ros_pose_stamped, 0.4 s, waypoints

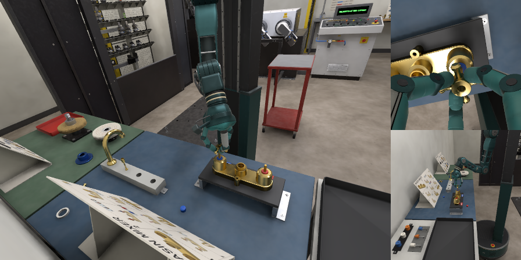R 322 270 172, 0 0 -100, -47 -88 0, 18, tips 0 -12 149, 17 10 152, -17 10 152. Base. Camera 683 608 568, -52 -66 -54, -74 67 -10
pose: {position: {x: 0.3222, y: 0.2696, z: 0.1723}, orientation: {x: -0.970, y: 0.241, z: -0.001, w: 0.001}}
gripper: {position: 0.0181}
thumb: {thumb_x: 0.0000, thumb_y: -0.0120, thumb_z: 0.1491}
index: {index_x: 0.0175, index_y: 0.0101, index_z: 0.1519}
middle: {middle_x: -0.0172, middle_y: 0.0100, middle_z: 0.1520}
base: {forward: 0.0000, left: 0.0000, turn_left: 0.000}

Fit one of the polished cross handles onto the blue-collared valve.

pose: {position: {x: 0.3224, y: 0.2698, z: 0.1475}, orientation: {x: -0.971, y: 0.241, z: -0.001, w: 0.001}}
gripper: {position: 0.0036}
thumb: {thumb_x: 0.0000, thumb_y: -0.0121, thumb_z: 0.1492}
index: {index_x: 0.0071, index_y: 0.0044, index_z: 0.1467}
middle: {middle_x: -0.0069, middle_y: 0.0043, middle_z: 0.1467}
base: {forward: 0.0004, left: 0.0000, turn_left: 0.000}
